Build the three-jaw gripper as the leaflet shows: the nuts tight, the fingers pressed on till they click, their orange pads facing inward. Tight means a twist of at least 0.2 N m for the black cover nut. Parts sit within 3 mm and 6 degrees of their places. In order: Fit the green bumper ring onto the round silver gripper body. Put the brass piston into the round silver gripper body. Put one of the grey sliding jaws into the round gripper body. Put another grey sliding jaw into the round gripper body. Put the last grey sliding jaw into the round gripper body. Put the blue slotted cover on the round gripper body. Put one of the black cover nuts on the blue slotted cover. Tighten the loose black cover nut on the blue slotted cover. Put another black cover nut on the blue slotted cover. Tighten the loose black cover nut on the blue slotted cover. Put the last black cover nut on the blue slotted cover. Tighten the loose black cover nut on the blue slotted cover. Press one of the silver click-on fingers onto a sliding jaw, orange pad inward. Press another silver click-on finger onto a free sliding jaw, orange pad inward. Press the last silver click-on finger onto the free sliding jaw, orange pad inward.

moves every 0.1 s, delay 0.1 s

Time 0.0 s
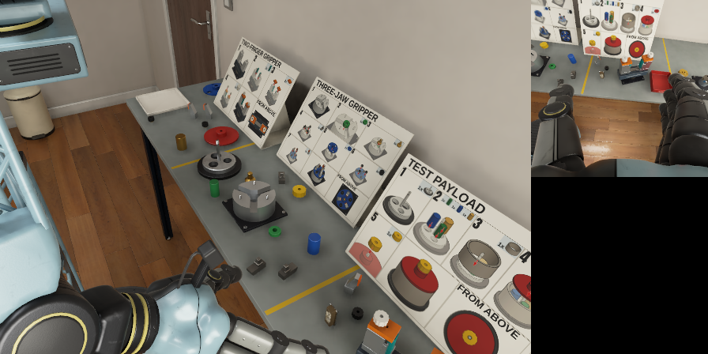C537 R500620326569559541553496416152t500408676i530590678m500590678r470590678e425476342

hold
R500493500
R500483501
R500469501
R500458501
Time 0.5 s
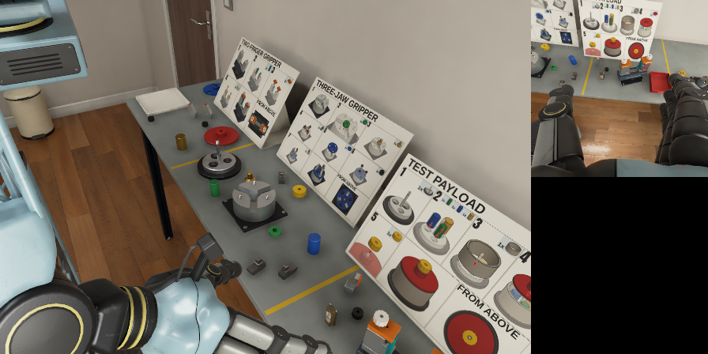C537 R500616326569559541553496415152t500408676i530590678m500590678r470590678e424474343

R500452500
R499452500
R500459500
R500469500
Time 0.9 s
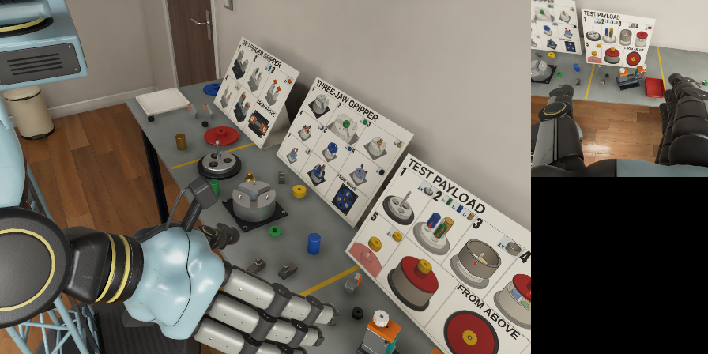C537 R500597326570560540553495415152t500408676i530590678m500590678r470590678e421460351

R500482500
hold
R500499500
hold
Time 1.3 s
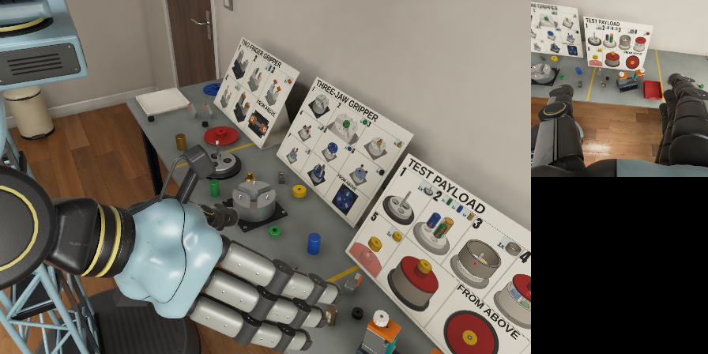C537 R500590326569560541553496415152t500408676i530590678m500590678r470590678e420454355

hold
R500501500
R500503500e502504501
R500507500e501508501
R500511501e500512501
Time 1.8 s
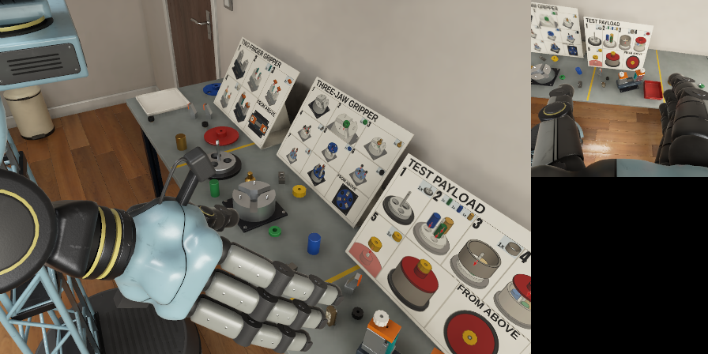C537 R500591326569559541553496416152t500408676i530590678m500590678r470590678e420455355

R500515501e500515500
R500519500e500519500
R500522500e500522500
R500525500e500524499
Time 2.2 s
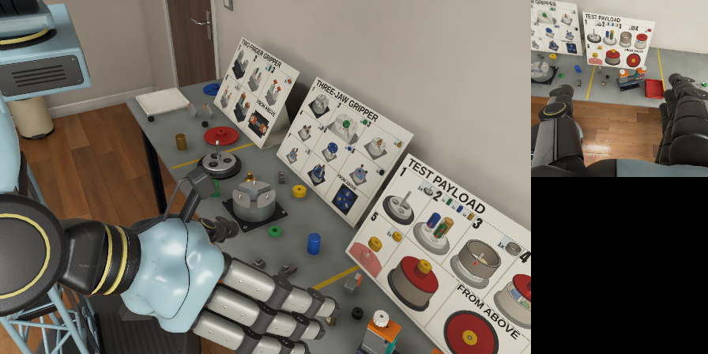C537 R500597326569559541553496416152t500408676i530590678m500590678r470590678e420461355

R500528501e501526497
R500525500e500524498
R500523500e500523499
R500521500e500521500
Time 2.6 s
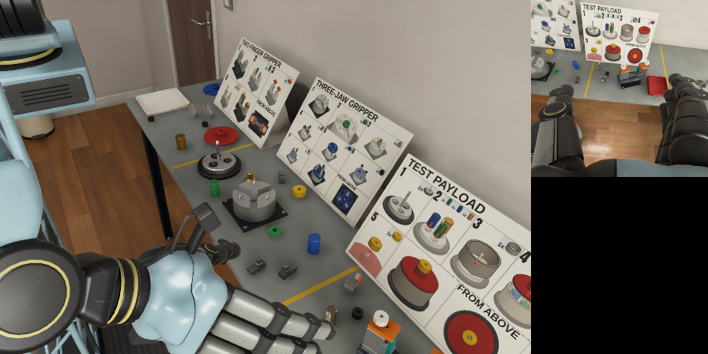C537 R500608326569559541553496416152t500408676i530590678m500590678r470590678e421471354

R499520501e500520501
R500520500e500520501
R500520500e500521501
R500522500e500522500
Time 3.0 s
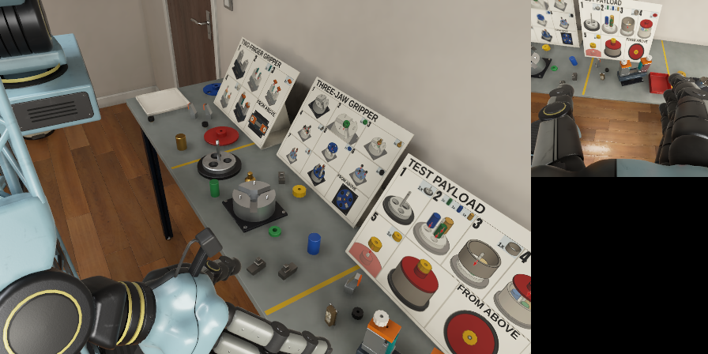C537 R500617326569559541553496416152t500408676i530590678m500590678r470590678e421480354

R500523500e500522500
R500522500e500522500
R500520500e500521501
R500521501e500522500
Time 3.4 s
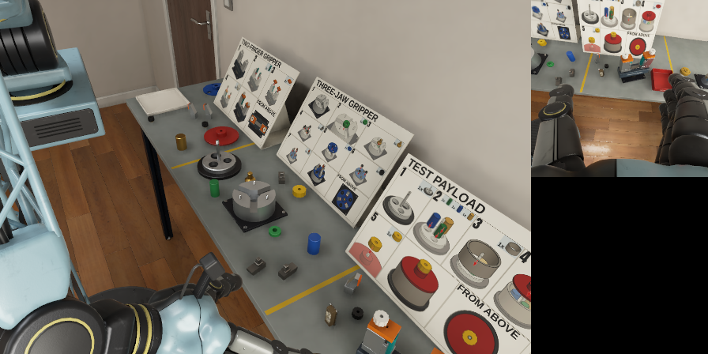C537 R500626326569559541553496416152t500408676i530590678m500590678r470590678e421489354

R500522501e500522500
R500522500e500522500
R499522500e500522500
R499521500e500522500
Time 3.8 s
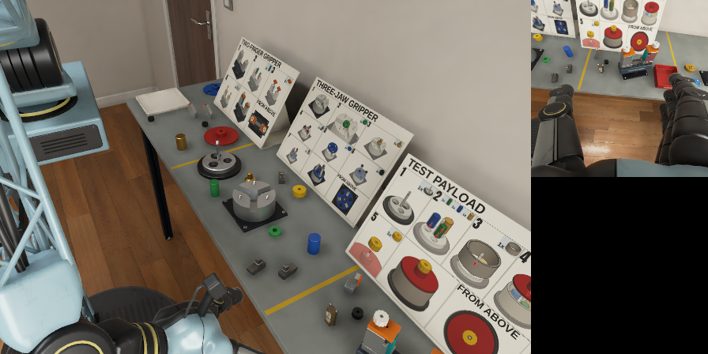C537 R500635326569559541553496416152t500408676i530590678m500590678r470590678e421498354

R500522500e500522500
R500522500e500522500
R500523501e500522500
R500521501e499521500
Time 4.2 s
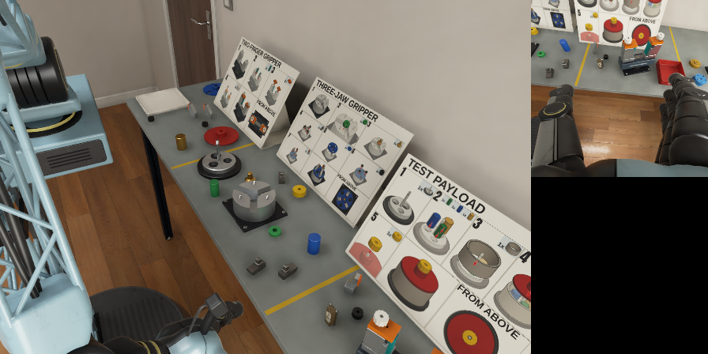C537 R500644326569559541553496416152t500408676i530590678m500590678r470590678e421507354

R500521500e500521500
R500520500e500520501
R500520500e500521501
R500521500e500522500
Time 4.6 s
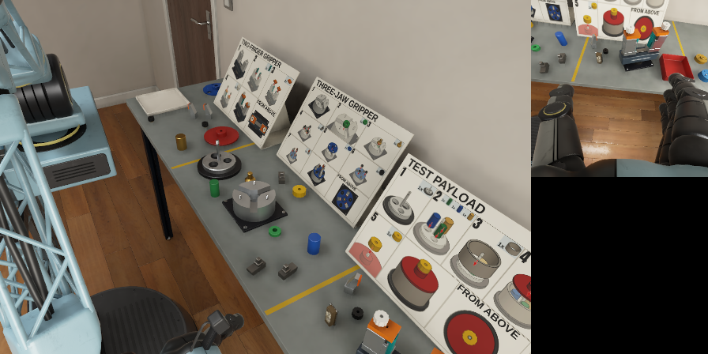C537 R500653326569559541553496416152t500408676i530590678m500590678r470590678e421516354

R500521500e500522500
R500522500e500522500
R500522501e500522500
R499522501e500522500
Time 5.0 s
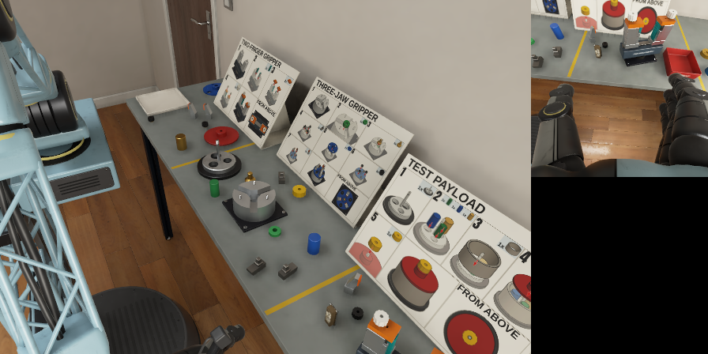C537 R500662326569559541553496416152t500408676i530590678m500590678r470590678e421525354

R500522500e500522500
R500521500e500522500
R500519500e499520501
R500516500e499518503
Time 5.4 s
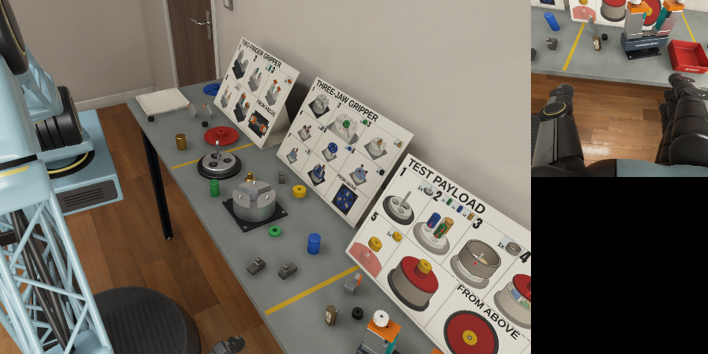C537 R500671326569559541553496416152t500408676i530590678m500590678r470590678e421534354

R500512500e499514503
R500508501e500509501
R500504501e500504500
hold
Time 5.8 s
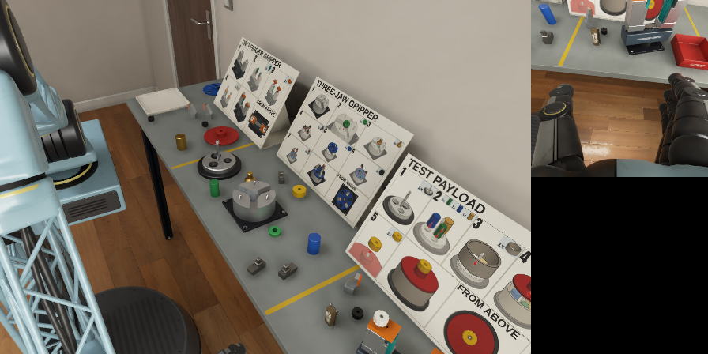C537 R500676326569559541553496416152t500408676i530590678m500590678r470590678e420540355

hold
R500501500
hold
hold
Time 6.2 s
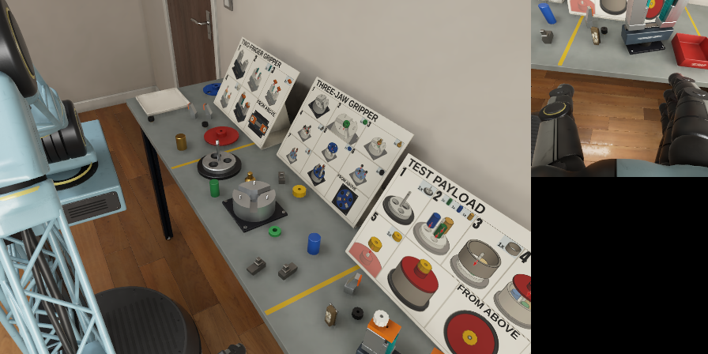C537 R500677326569559541553496416152t500408676i530590678m500590678r470590678e420541355

Ri500503499r500503499
Ri500513494r500513494
Ri500520490r500520490
Ri500527483r500527483
Ri500521485r500521485
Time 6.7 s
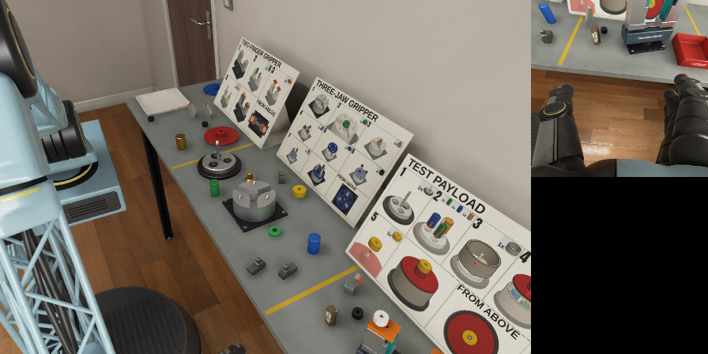C537 R500677326569559541553496416152t500408676i530602673m500590678r470602673e420541355

Ri500514489r500513489
Ri500507494r500507494
hold
hold
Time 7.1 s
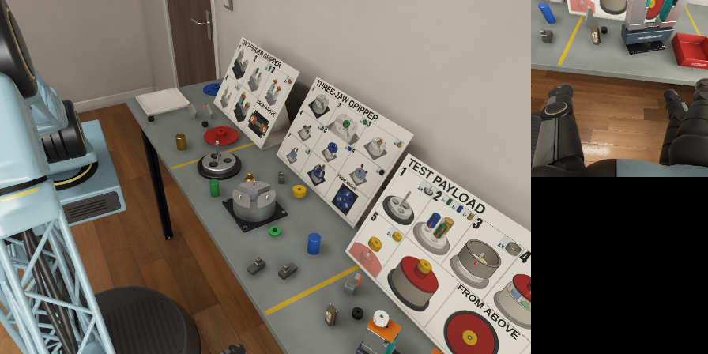C537 R500677326569559541553496416152t500407676i530623658m500590678r470623658e420541355

R500495505499498501500t500504500m500496500
R501488512498496502500t500507500m500493500
R503484525496491505500t500510500m500491500
R505486539494486509500t500510499m500490499
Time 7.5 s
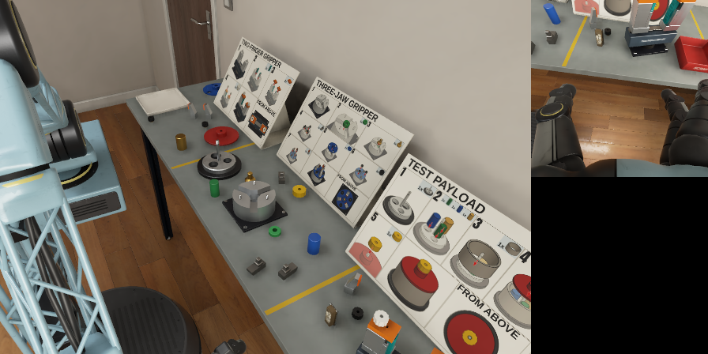C537 R500674329567561542556495418148t500413676i530625657m500584679r470625657e421538357

R507490549492482511500t500509499m500490499
R507493554491481511500t500508500m500490500
R506495555490481510500t500507500m500490500
R506497556490481509500t500506500m500489500
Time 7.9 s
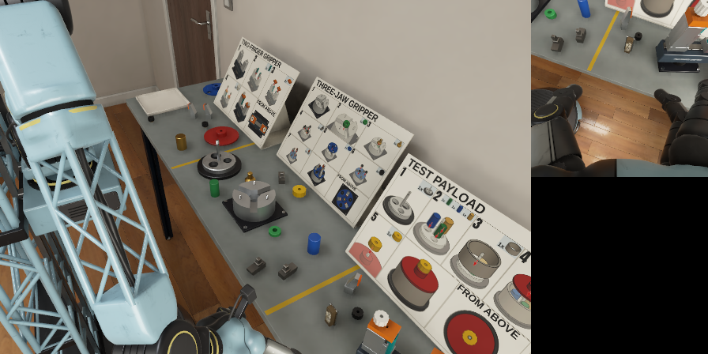C537 R502670349547574548575496434124t500424676i530625657m500571678r470625657e427529371

R506499556490481508500t500507500m500489500
R506501556489481508500t500507500m500489500
R506502556489482507500t500508499m500489500
R507502556488482506500t500508499m500489500
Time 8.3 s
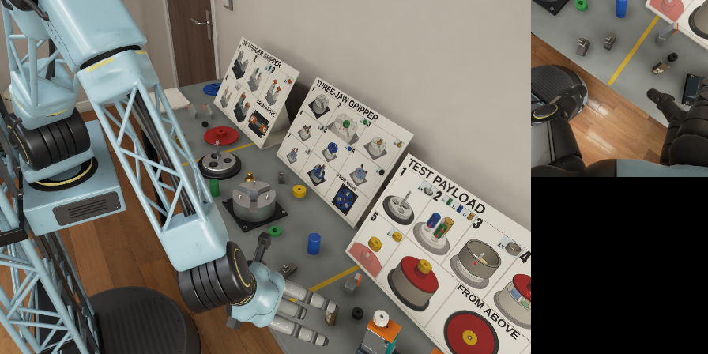C537 R504671372526585545590496456103t500431676i530625657m500558678r470625657e434521388

R506504556488482505500t500509500m500489498
R506504556488482504500t500509500m500488492
R505505556488482503500t500510500m500488487
R505506556488483502500t500509500m500492488
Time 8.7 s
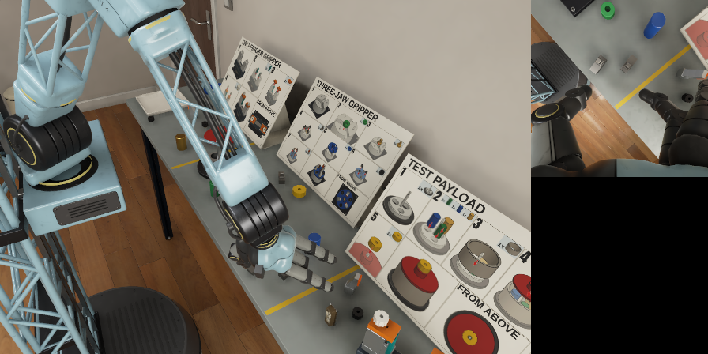C537 R506672395510593535598497481077t500441676i530625657m500542673r470625657e439516405

R505508555488483501500t500509499
R505508554488483500500t500510494m500498494e508496537
R504510554488483500500t500511489e506497529
R504511554488483499500t500511486m500499498e506499524
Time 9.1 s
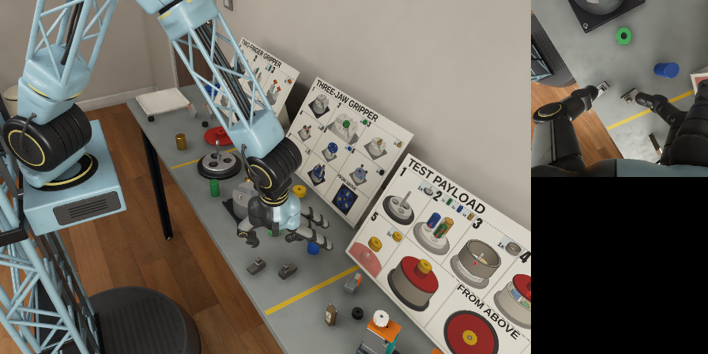C537 R508676417502598520600496506059t500453673i530625657m500535661r470625657e442514421

R504514553488483498500t500510491m500496499e509502523
R504517550489484497500t500510499i500495504m500487495r500495504e513505524
R503519541491487497500t500498501i500500501m500501500r500500501e515507523
R502518527495492498500t500498496i500501499m500504501
